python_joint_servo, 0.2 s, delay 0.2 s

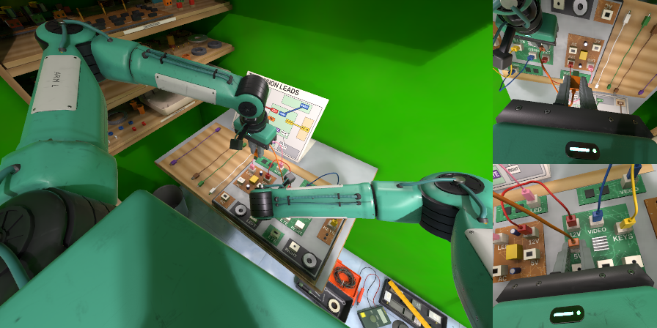R joints 79 -7 -117 97 38 -88 -55, 499 129 82, 66 -7 -75, -11 -99 -1, 17. L joints 108 56 -112 126 84 -74 64, 496 239 267, 17 -2 -98, 11 99 0, 17. Torso joints 762. Base. Head 32 50. Camera 121 44 708, 54 34 -77, 53 -85 0
right.servo_j([1.371, -0.126, -2.050, 1.686, 0.655, -1.531, -0.956])
right.gripper.move(0.017)
left.servo_j([1.879, 0.974, -1.955, 2.202, 1.471, -1.287, 1.121])
left.gripper.move(0.017)
torso.move(0.762)
base.move(0.000, 0.000, 0.000)
head.move(0.560, 0.869)

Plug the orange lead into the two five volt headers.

right.servo_j([1.354, -0.132, -2.065, 1.664, 0.642, -1.518, -0.954])
right.gripper.move(0.000)
left.servo_j([1.878, 0.974, -1.955, 2.200, 1.472, -1.286, 1.118])
left.gripper.move(0.000)
head.move(0.560, 0.867)
